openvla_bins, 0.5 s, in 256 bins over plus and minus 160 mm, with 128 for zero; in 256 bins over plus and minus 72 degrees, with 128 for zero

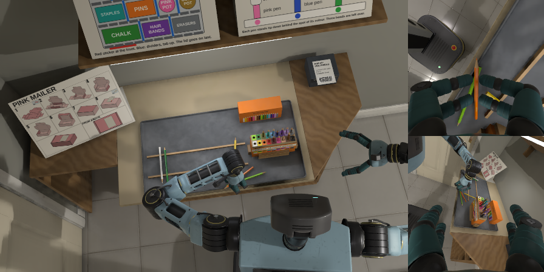R 471 57 1459, -82 2 57, -10 -99 -11, 112, tips 19 -66 131, 19 66 131, -19 66 131, -19 -66 131. L 113 184 1758, 4 43 90, -60 -71 36, 8, tips 19 12 109, 19 -12 109, -19 -12 109, -19 12 109. Base. Camera 1729, -10 -38 -92

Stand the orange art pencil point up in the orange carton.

128 128 128 128 128 128 255 128 128 128 128 128 128 128 128 128 128 128 128 127 136 142 128 128 128 16 128 128 128 128 128 128 128 128 128 128 128 128 128 128 128
